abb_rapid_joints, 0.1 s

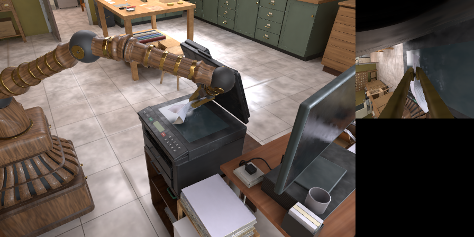R joints 45 60 44 35 105 -49, 879 -608 931, 9 71 -70, 10 -71 -70, 2. Camera 311 -1480 1585, 38 71 -59, 87 -49 -3
MoveAbsJ [45.1,60.2,43.8,35.5,104.8,-48.7], vmax, fine, tool0;
g_MoveTo 1.5;

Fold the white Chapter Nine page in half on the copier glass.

MoveAbsJ [45.4,62.1,40.4,35.0,105.5,-48.5], vmax, fine, tool0;
g_MoveTo 0.0;
